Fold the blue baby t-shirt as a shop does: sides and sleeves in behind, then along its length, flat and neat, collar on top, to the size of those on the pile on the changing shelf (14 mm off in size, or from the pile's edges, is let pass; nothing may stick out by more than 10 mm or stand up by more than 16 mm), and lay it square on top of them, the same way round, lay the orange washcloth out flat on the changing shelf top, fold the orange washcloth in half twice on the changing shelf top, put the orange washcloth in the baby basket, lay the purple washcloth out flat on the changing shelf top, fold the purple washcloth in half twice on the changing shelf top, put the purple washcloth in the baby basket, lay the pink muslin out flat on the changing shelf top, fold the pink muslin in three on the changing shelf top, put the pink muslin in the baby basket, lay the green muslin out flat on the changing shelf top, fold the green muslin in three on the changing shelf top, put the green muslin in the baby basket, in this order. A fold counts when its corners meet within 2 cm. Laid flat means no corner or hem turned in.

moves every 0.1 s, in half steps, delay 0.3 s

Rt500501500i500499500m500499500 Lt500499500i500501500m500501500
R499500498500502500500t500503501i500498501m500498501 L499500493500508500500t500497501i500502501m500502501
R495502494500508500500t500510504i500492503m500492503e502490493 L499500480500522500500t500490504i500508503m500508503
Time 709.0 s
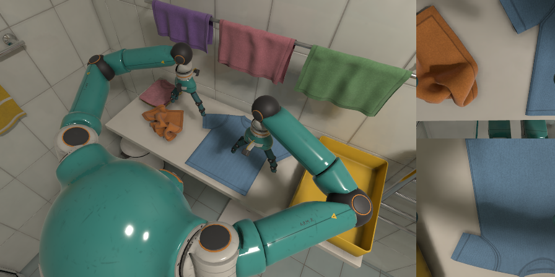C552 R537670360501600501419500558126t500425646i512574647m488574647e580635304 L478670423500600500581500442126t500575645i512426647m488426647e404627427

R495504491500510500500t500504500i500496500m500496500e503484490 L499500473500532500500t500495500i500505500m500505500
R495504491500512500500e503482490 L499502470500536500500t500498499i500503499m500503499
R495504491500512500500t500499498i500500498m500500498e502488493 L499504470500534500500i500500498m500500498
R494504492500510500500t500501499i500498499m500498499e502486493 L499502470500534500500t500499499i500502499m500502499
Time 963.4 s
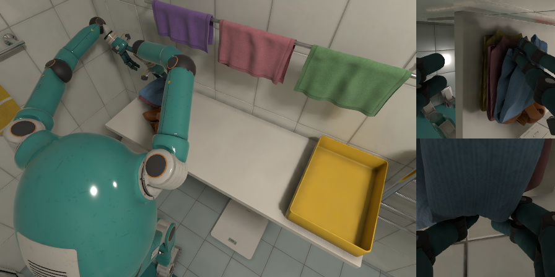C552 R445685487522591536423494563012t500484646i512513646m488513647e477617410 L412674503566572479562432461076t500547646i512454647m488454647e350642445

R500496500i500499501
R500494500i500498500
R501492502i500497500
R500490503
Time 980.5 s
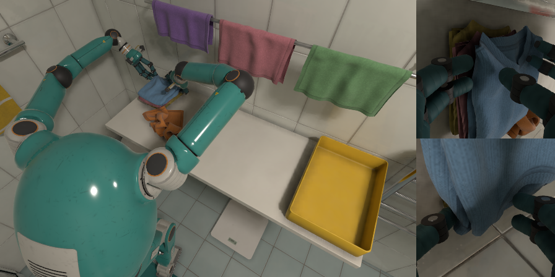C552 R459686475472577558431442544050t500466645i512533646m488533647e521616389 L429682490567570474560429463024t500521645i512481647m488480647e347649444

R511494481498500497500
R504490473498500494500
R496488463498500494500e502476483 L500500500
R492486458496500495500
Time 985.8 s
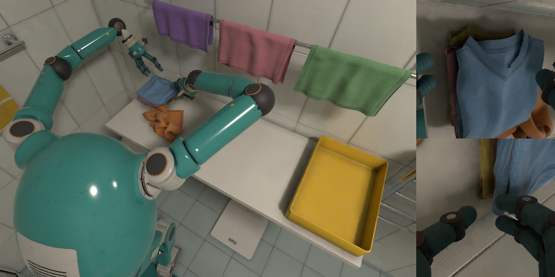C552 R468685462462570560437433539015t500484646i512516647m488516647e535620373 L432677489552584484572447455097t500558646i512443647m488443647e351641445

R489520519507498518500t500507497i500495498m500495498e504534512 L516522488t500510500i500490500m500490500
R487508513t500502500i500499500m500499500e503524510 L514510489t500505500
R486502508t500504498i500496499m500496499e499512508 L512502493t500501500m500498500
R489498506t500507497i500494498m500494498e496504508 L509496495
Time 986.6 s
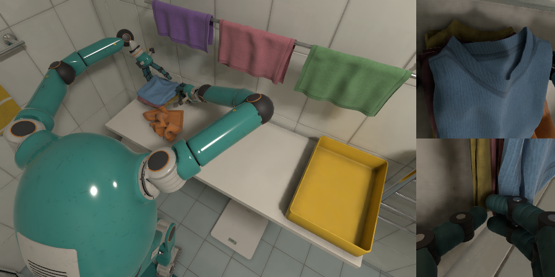C552 R465693468446555564452418531000t500495643i512506645m488506645e536629377 L439685485552584484572447455126t500573646i512428647m488428646e352644445

R492498503i500504501e498504504 L505498496
R494498505i500505502e498502504 L506500495m500503502
R494498505i500507503e498502504 Lm500505502
Ri500508504e498502504 L508500497i500503501
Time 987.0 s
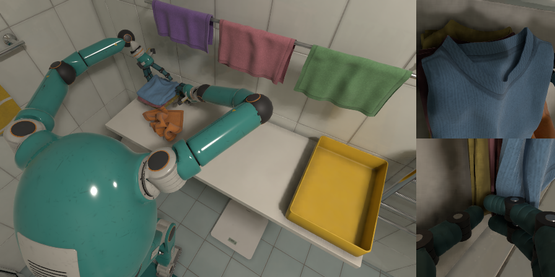C552 R464693469447556564451418531001t500489645i512506645m488510647e536630378 L440685484551584484572448455126t500573645i512427646m488425645e353644445

R494500502i500510504 Lm500507503
Ri500511504 Li500505502m500508503
Ri500512505 Li500506502m500510503
R495498504i500513505 Li500507503m500511504
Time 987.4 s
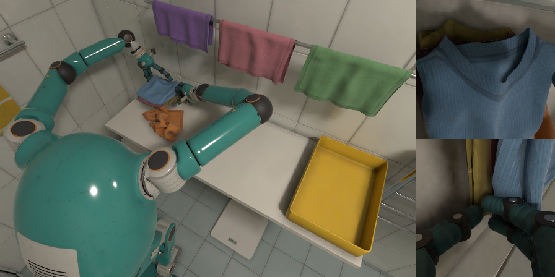C552 R464693469447556564451418531001t500489645i512504644m488510647e536630378 L440685484551585484572448455126t500573645i512425645m488423645e353644445

Ri500514505 Lm500511504
Ri500515505 Li500508503m500512504
Ri500516505 Lm500513505
Ri500516505 Li500509503m500514505
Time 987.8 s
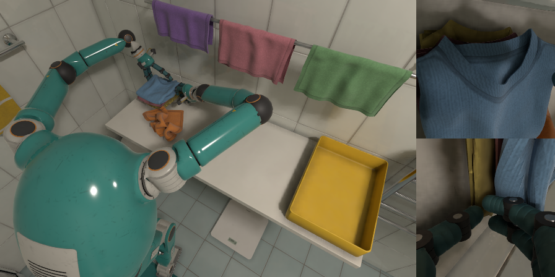C552 R464694469447556564451418531001t500489645i512505645m488510647e536631378 L440685484551585485573448455126t500573645i512425645m488424645e353644445

Ri500517505 Li500509503m500514505
L508496494t500499500m500513505
R497496502i500517505 L506496495t500497501i500506502m500508503
R503496500i500517505 L502496496t500493502i500508503m500509503
R507496499i500517505e499494498 L496496501t500490503i500511504m500512504
R509498495i500514505e501492494 L491498505t500489503i500512504m500513504
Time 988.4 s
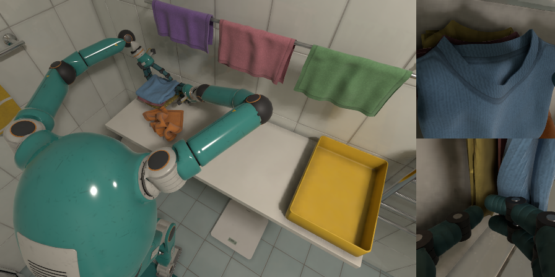C552 R464694469447556564451418531003t500489645i512508645m488510647e536630378 L439685484551585485573448455126t500573646i512426646m488425646e353644445

R511498494e503490490 L488496507
R514498492t500498500i500508502m500501500e506496488 L485496510t500494502i500509503m500509503
R513488487497502492500i500504500m500502500 L480484513t500498501
R514476479492504481500i500495498m500501500 L474472518t500493500i500507501m500508501
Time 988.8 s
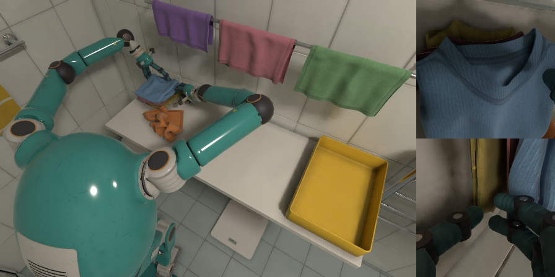C552 R466693468446555564452418531008t500489645i512519650m488510647e536629376 L438685485551584484572448455113t500562649i512432648m488431648e352645445

R511460476490504472500t500497500i500492496m500503500 L472458520t500496499i500503499m500504500
R506450475489504470500t500499500i500491497m500502500 L472452520t500494499i500506499m500506500
R494448477488506472500t500494500i500500498m500507500 L475462517502498503500t500505496i500495496m500496496
R483450482488506469500t500497500i500499499m500503500 L480476516508498507500t500498496i500502496m500501496
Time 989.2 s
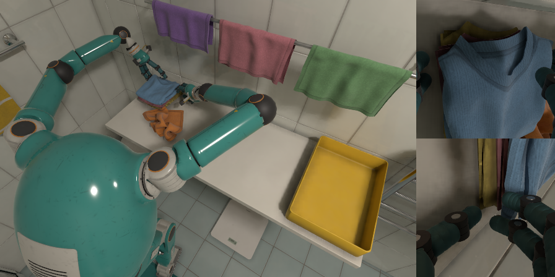C552 R468691465451560563447422533012t500487645i512523650m488511647e537626373 L434682488552584484572447455100t500557650i512440651m488439650e351643445

R473450486489506467500t500491500i500507499m500509500 L485488517510498510500t500495497i500504497m500503497
R466452489489506467500 L491492515510498510500t500491499i500509499m500509499
R471464492491504476500e456454528 L496498511509498508500t500492500i500512500m500512500
R486484498 Lt500504500i500502500m500501500
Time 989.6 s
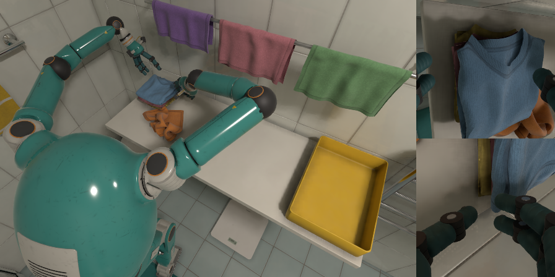C552 R467679460471576558431441542017t500482645i512517647m488516647e532614374 L428674492549586487574451454093t500554646i512444647m488443647e351637444

Lt500498500i500505500m500504500
Lt500502500i500504500m500505500
R500500500 L500498500t500498500m500505500
Lt500497500m500504500
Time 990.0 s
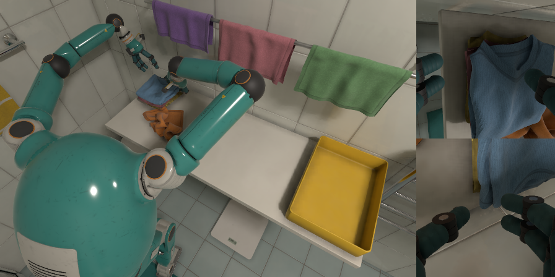C552 R463673459483582555425453547029t500476645i512522646m488523647e526608378 L427673494546589492576456452078t500547646i512453646m488452647e351636444

hold
Rt500499500i500501500m500501500 Lt500500499i500502500
R502504512t500496500i500504500m500504500 L497504500495500494500t500496500i500506500m500505500
R501510527501500504500t500499500i500501500m500501500 L492506499489500486500t500495500m500506500
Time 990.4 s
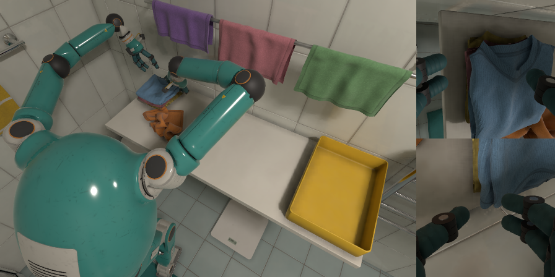C552 R463673459483582555425452547030t500476645i512523646m488523647e526608378 L427673494546589492576456452073t500546646i512457646m488456647e351636444

R497518541502498509500t500494500i500507500m500506500 L486512498485502478500t500488500i500511500m500512500
R492528542503498510500t500498500i500502500m500502500 L485518497484502477500t500488500i500506500m500506500
R487540541504498512500t500493500i500507500m500507500 L486526496481502477500t500488500i500512500m500511500
R480554542506498513500 L488536494480502475500t500488500i500512500m500512500
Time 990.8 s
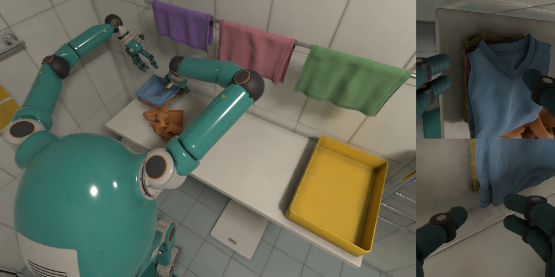C552 R463674461482581555426451547034t500474645i512525646m488525647e526609379 L427673494550586489574451454065t500543646i512461646m488460647e350638444

R481546533503498510500 L492534493485502481500t500489500i500512500m500512500
R483522521 Lt500495499i500503499m500503499
R487502510 Lt500489497i500507498m500507498
R489498506e489496509 Lt500497499i500502499m500502499
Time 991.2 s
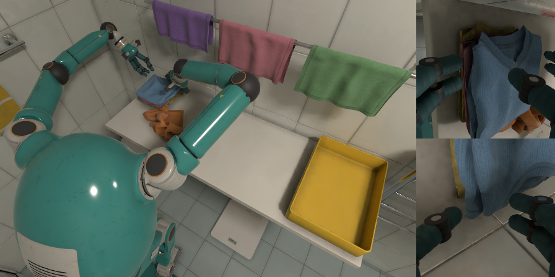C552 R460684471473578557430444544047t500467645i512532646m488532647e524617387 L424680492565572476562431462035t500526646i512475647m488475647e345648444

R489500506e491496507 L500502500500500500500t500493498i500506499m500506499
R489500506e491496507 Lt500503501i500498501m500498501
R492500503 Lt500498500i500501500m500501500
R494500502 Lt500504502i500498501m500499501
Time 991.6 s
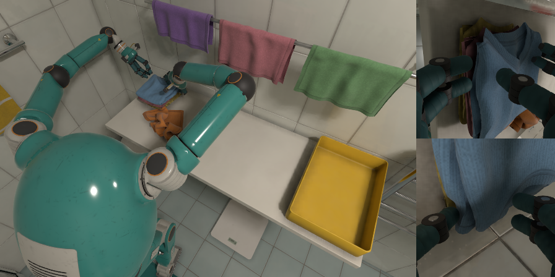C552 R458685474472577557430443543049t500466645i512533646m488533647e522618389 L424680492566570475560430462020t500518644i512481645m488480645e345649444

R495500504 Li500499501
R495500504 Lm500499501
hold
R498500501 Lt500501500
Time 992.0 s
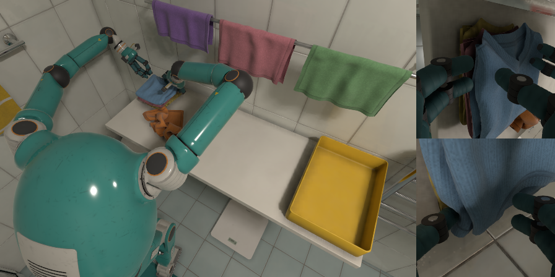C552 R456685475472577557430443543050t500466645i512533646m488533647e520617390 L424681492566570475560430462021t500519645i512481646m488481646e345649444

R500500500 L503500498
R505502496 L506502495
R508502494 L511504494
R509502495 L512504493
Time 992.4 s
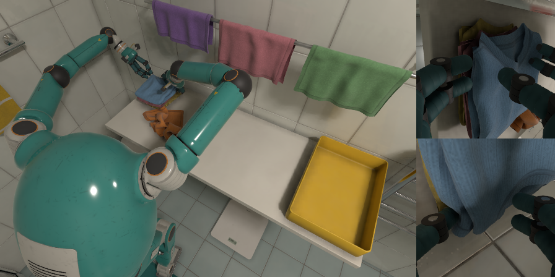C552 R455685475472577557430443543050t500466645i512533646m488533647e520617391 L424681492566570475560430462024t500521646i512480647m488480647e345649444

L514502492
R502500499 L509502493
L509500495
L509500495
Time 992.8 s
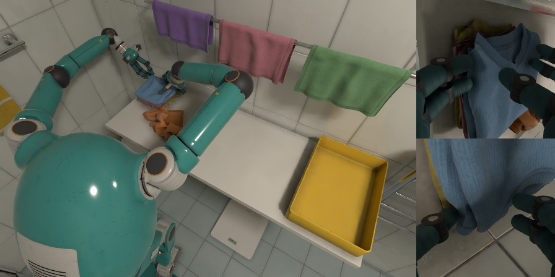C552 R456685474472577557430443543050t500466645i512533646m488533647e521617390 L426681491566570475560430462024t500521646i512480647m488480647e345649444

L511500494
L508500494
L508500494
L506500495
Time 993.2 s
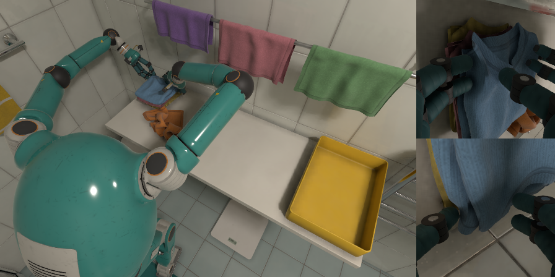C552 R457685474472577557430443543050t500466645i512533646m488533647e521617390 L428681490566570475560430462024t500521646i512480647m488480647e345649444

L508500497
L508500497
L508500497
L505500496
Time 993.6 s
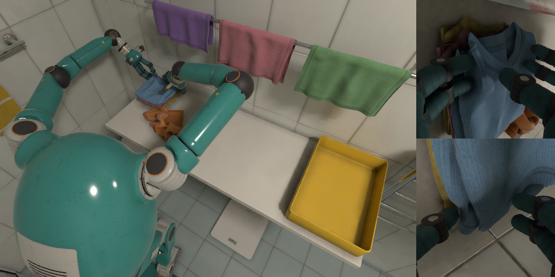C552 R457685474472577557430443543050t500466645i512533646m488533647e521617390 L430681488566570475560430462024t500521646i512480647m488480647e345649444

L503500498
hold
hold
R505500496 L491500505
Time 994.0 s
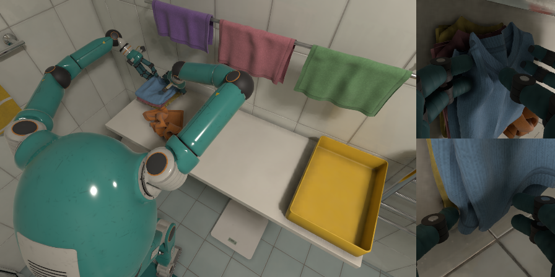C552 R457685474472577557430443543050t500466645i512533646m488533647e521617390 L431681488566570475560430462024t500521646i512480647m488480647e345649444

R509500493 L480500511
R513500490 L477500513
R514498492 L482498512
R515498490 L485498510
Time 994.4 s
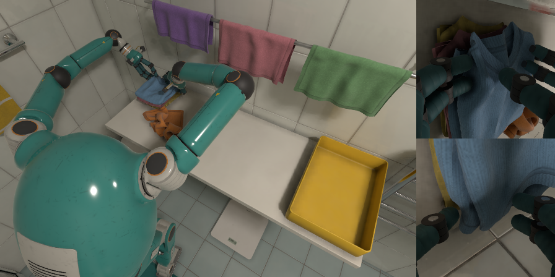C552 R458685473472577557430443543050t500466645i512533646m488533647e522617389 L429681489566570475560430462024t500521646i512480647m488480647e345649444

R516496488t500503500i500497500m500497500 L491496507t500504500i500496500m500496500
R513492482499502496500i500498500 L495492507507500509500t500508500i500492500m500493500
R511484478498502491500i500497500m500497500 L501486504515500519500t500503500i500497500m500497500
R509472470497502490500t500505500i500495500m500496500 L505478506519498523500t500509500i500491500m500491500
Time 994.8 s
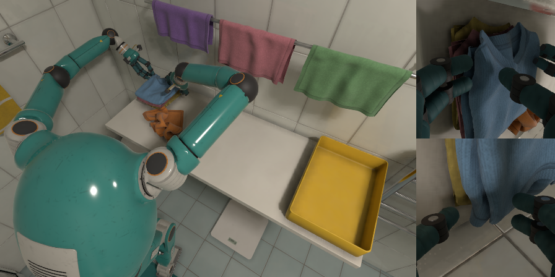C552 R461685471472577557431443543049t500466645i512532646m488532647e525617386 L426681491566570475560430462026t500522646i512479647m488479647e345649444

R506462462496502488500t500504499i500497499m500497499e500464477 L506474508517498525500t500504500i500496500m500496500
R504456456496502488500t500503500i500497500m500497500 L510468510517498525500t500511500i500489500m500489500e524452498
R504456456497502490500t500504500i500496500m500495500 L509470511516498523500t500513500i500486500m500486500e530454499
R503470472498500494500 L506478508511498514500t500512500e520470499
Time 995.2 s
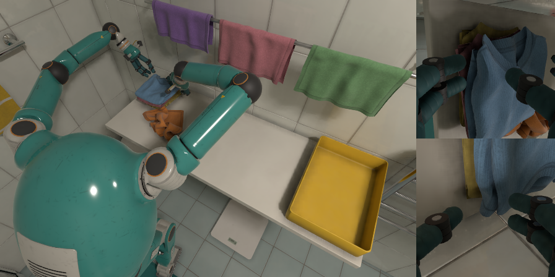C552 R463679465479580556427448546039t500471645i512528646m488528647e526612382 L426677493555582485570445455043t500531646i512471647m488471647e347642444

Ri500499500m500498500
R498500501t500507498i500495499m500495498
Rt500502500i500499500m500498500
Rt500505499i500495499m500495499
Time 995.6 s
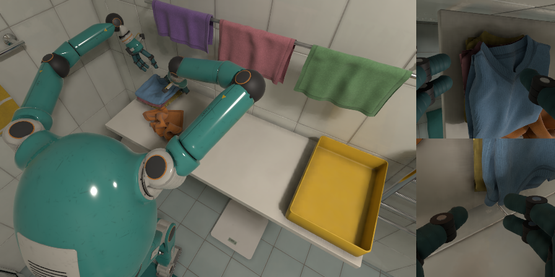C552 R463673458483582555425453547032t500475645i512524646m488524647e526608378 L427673494545589492576457452068t500543646i512458647m488458647e351635444

Rt500497501i500501501m500502501
R496504508497500500500t500494501i500504501m500505501 L497502500496500495500
R492508525494498499500m500506501 L491506502490500485500
R486514534493498498500t500493500i500506500m500507500 L487510503484502477500
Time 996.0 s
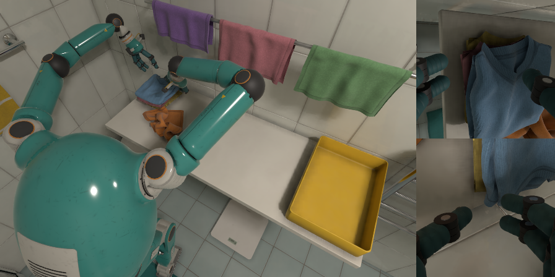C552 R463673459483582555425453547025t500479644i512521646m488520646e526608378 L427673494546589492576456452070t500544646i512457647m488457647e351636444

R485518535493498498500 L486512501483502475500
R487518531493496498500t500494500i500507500m500506500 L490516500483500475500
R487518528493496498500i500505500 L494520499483500475500
R486524527492498499500t500495500i500505500m500505500 L498526497483502475500
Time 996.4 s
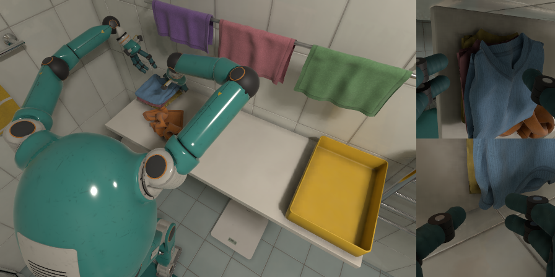C552 R461675464483584552424456548039t500471645i512527647m488527647e523609382 L426674494556582484570444456070t500544646i512457647m488457647e349639444

R486530527491498502500 L502536496484502474500
R487532523491496502500t500496500i500504500m500505500 L505544493483502475500
R488530517491496502500 L509542493483502475500
R490524513492496499500t500499500i500501500m500501500 L509530493488500482500
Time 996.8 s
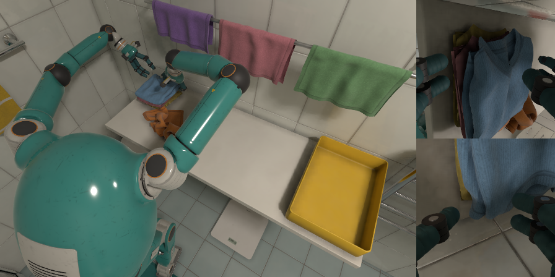C552 R458681471482587545423459549051t500465645i512533647m488533647e517613391 L425680493571565473556425465070t500544646i512457647m488457647e346650444

R490516510493498495500 L508518494494500489500
R491508505495500491500t500502500i500498500m500498500e474494516 L508506494
R494506502494500489500t500506499i500495499m500495499e471490515 L509502495
R496502501495500491500t500501500i500499500m500499500 L506500495
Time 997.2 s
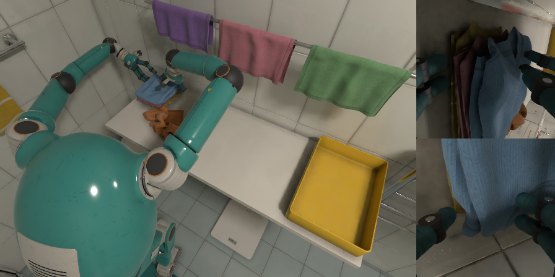C552 R456686474482590540421462549055t500463645i512535647m488536647e514616395 L427686492578553468545416472070t500544646i512457647m488457647e347657444

R498502501498500497500t500506500i500495500m500495500 L506502495
R501500502501500502500t500501500i500499500m500499500 L505500496
R500500500504500505500t500506499i500495499m500495499 L508500497
R502500499t500511498i500491499m500491499 L508500497
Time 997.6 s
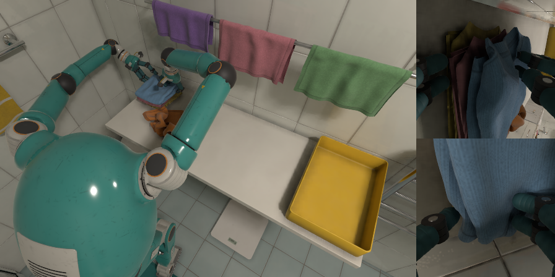C552 R455687474487592536419469550049t500467645i512532646m488533646e509615398 L428686491579552467545415472070t500544646i512457647m488457647e347658444

R502500499502500503500t500512498i500491499m500490499
R500500500501500504500t500511498i500491499m500492499 L505500496m500501500
R500500500502500506500t500507499 L508500497
R500500500504500505500t500505499i500498500 L508500497m500503500
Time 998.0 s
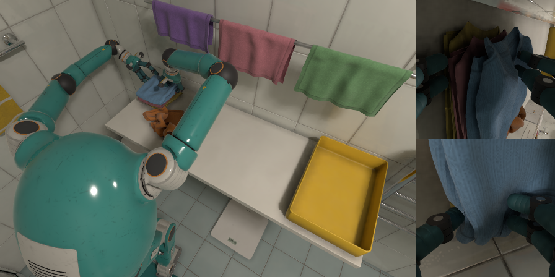C552 R455687474486591538420467550036t500473644i512526646m488526646e510615398 L430686490579552467545415472071t500544646i512457647m488456647e347658444

R499502498504500505500t500501500i500502501m500502501 L509500495
R500502500t500497501i500505501m500505501 Li500501500m500504500
R502502499502500506500t500496501i500505501m500505501 L506502495m500505500
R503500498t500499501i500503501m500502501 L506502495
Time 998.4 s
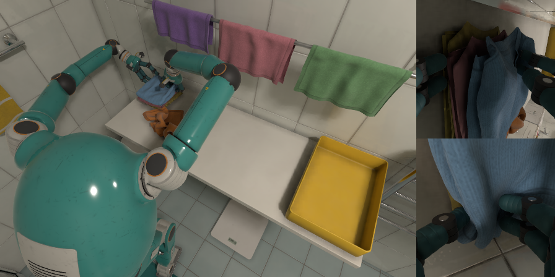C552 R456687474483590540421463550027t500477644i512521645m488521645e513616396 L430686490579553468545415472072t500544646i512456647m488454646e347658444

R505500496504500505500t500501500m500501501 L506500495m500505500
R503500498t500507499i500497500m500497500 Lm500505500
Rt500512497i500492498m500493498
Rt500514496i500491498m500491498 Lm500506501
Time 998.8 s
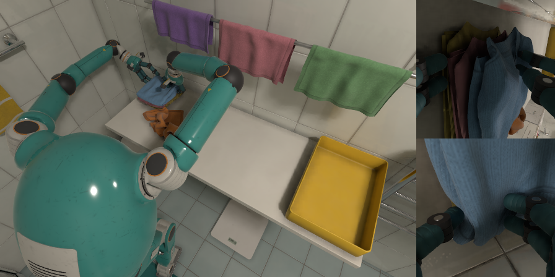C552 R457687473480589541422461549037t500471646i512525646m488525646e514616395 L431686490579553468545415472071t500544646i512457647m488455646e347658444

Rt500511497m500494499
Rt500506499i500498500m500498500
Rt500503500m500501501 Lm500507500
Rt500502500i500501501m500502501
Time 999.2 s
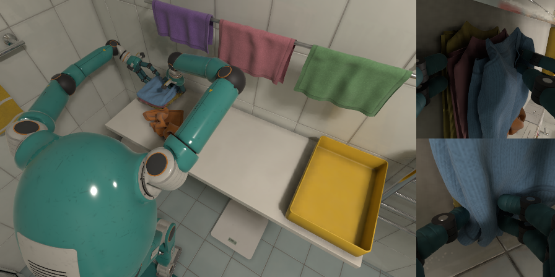C552 R457687473480589541423460549024t500477644i512518645m488518645e516616394 L431686489579553468545415472071t500544646i512457647m488455646e347658444

Rt500502500i500501501m500502501
Ri500501501 Li500501500m500507500
Rt500502500i500501501m500502501
Lm500507500
Ri500501500 L502498499m500508500
R498498501504500505500t500501499i500503500m500503500 L494498505
R502494499507500509500t500500499i500505500m500504500 L485496510
R505490496509500511500t500494500i500511500m500510500 L480494511
R507488492509502511500t500497500i500506500m500505500 L482490512501500502500m500501500
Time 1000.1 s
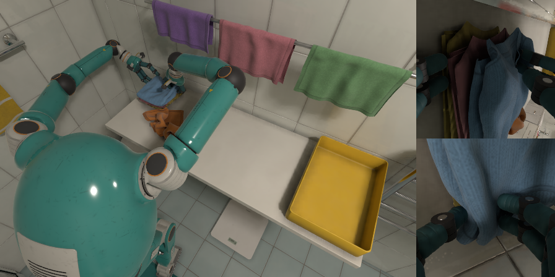C552 R457687473480589541423460549028t500474646i512519646m488520647e516616394 L431686490578553468545415472070t500544646i512457647m488457646e347658444

R508482488507502505500t500496500i500505500m500505500 L483478511506500511500m500495500
R512476483505502496500t500499500i500501500m500501500 L486464511513498520500
R511472476505504493500 L489456509517498525500m500495500
R512472473503504495500e508472475 L493456508518498526500
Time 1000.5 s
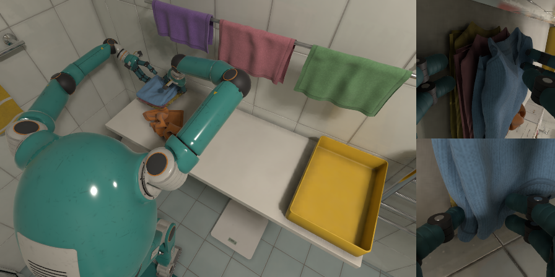C552 R458685472474584547426451547039t500471645i512527646m488527647e520617391 L427685492578553468545415471067t500544646i512457647m488463647e347657444

R512474473503504495500t500504499i500497499m500497499 L501466504516498526500
R513478474503504495500t500503500i500497500m500496500 L504476502516498526500
R510482474503502495500t500502500i500498500m500498500 L506486501517500525500
R508482475505502496500t500506499i500496499m500495499 L508488501517500525500
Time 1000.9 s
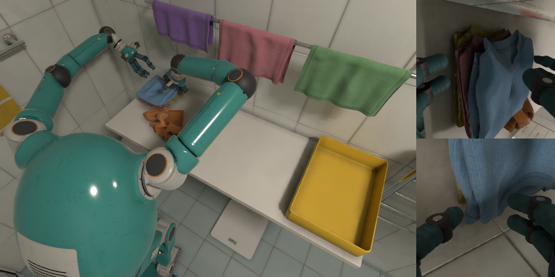C552 R460679467478583551426452547041t500470645i512528646m488528647e523611384 L425676494567570477560430462070t500544646i512457647m488457647e347645444

R508484475503504498500t500500501i500501500m500499500 L514490499516500523500
R507486477503504498500t500504500i500497500m500496500 L516492498516498523500
R504492486t500500501i500499501m500499501 L512498498
Rt500504499i500498500m500498500 L504500499504500505500
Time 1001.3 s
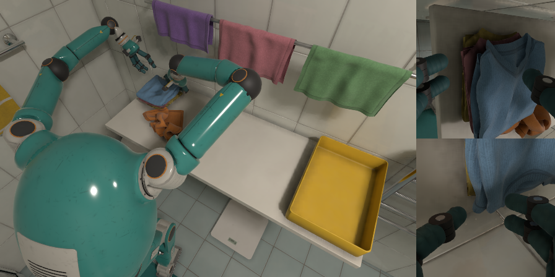C552 R462675461481582554425453547032t500475645i512525646m488524646e526609380 L426674494553584487572447455070t500544646i512457647m488457647e350638444

R500500500t500499500i500499500m500501500
Rt500499500
R502498496m500501500
R510494474497498500500
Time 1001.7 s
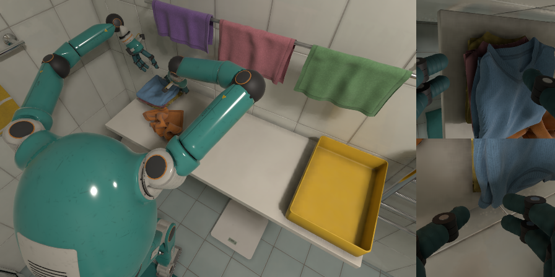C552 R463673459483582555426453547028t500477645i512523646m488522646e526608378 L427673494546589492576456452070t500544646i512457647m488457647e351636444

R520490451
R527488440496498501500
R527488438493498501500
R527488438493496501500e528498442
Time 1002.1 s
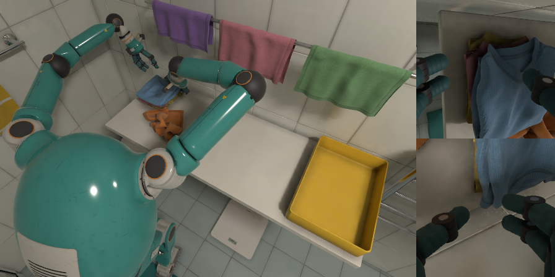C552 R464672455483582554425453547030t500476645i512523646m488523646e530608374 L427673494546589492576456452070t500544646i512457647m488457647e351636444

R527488438494496499500
R525488439494498499500
R525488439493498501500
R528490439493498501500
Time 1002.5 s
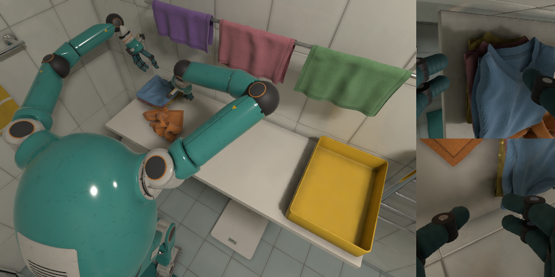C552 R470670441481584550424455547030t500476645i512523646m488523646e536608361 L427673494546588492576456452070t500544646i512457647m488457647e351636444

R527490440494498499500
R525488439494498499500
R524488443493498501500
R515492465496498501500
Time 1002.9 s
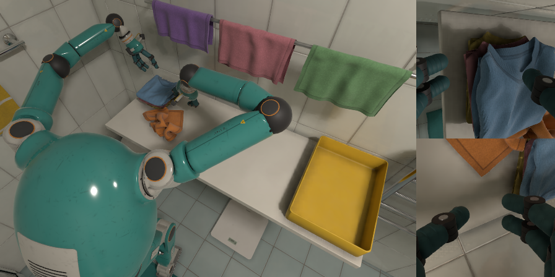C552 R475668429480586547424456548030t500476645i512523646m488523646e540611351 L427673494546588492576456452070t500544646i512457647m488457647e351636444

R506498488
hold
hold
R491506527504500505500i500501500
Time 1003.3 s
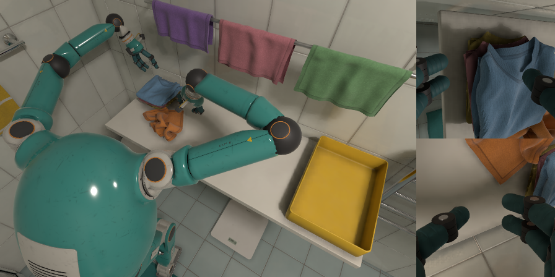C552 R480666418479587544423457548030t500476645i512523646m488523646e544615339 L427673494546588492576456452070t500544646i512457647m488457647e351636444

R483510552507502509500t500503500i500498500m500498500
R480514562510502513500m500497500
R482516561510502513500m500498500e492492535
R482518558510500513500t500506498i500495499m500495499e490492536
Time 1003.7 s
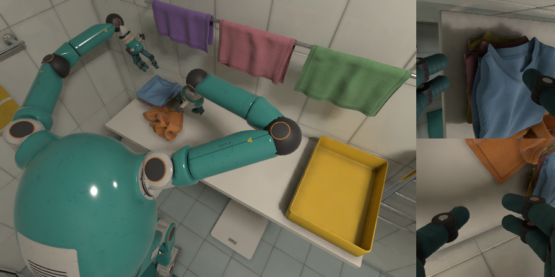C552 R478666422477586545424455547030t500476645i512523646m488523646e543614344 L427673494546589492576456452070t500544646i512457647m488457647e351636444

R484520557510500513500t500503500i500496500m500496500
R485524555510502513500
R485524555510502513500t500501500i500499500m500499500 L500502500499500498500
R485526555511500514500t500502501i500499501m500498501 L497502500493500491500
